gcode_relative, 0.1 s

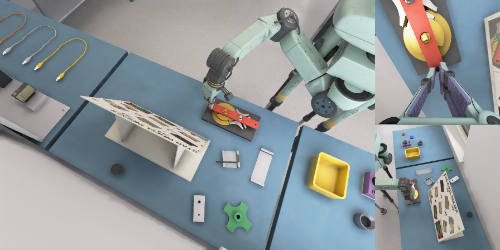R 469 -407 62, 0 0 -100, 98 -20 0, 8. Base. Camera 882 -254 776, -34 -22 -92, -58 82 2

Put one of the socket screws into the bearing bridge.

G91 G1 X-0.3 Y0.1 Z0.0 A0.0 B0.2 C-4.5 S6.6
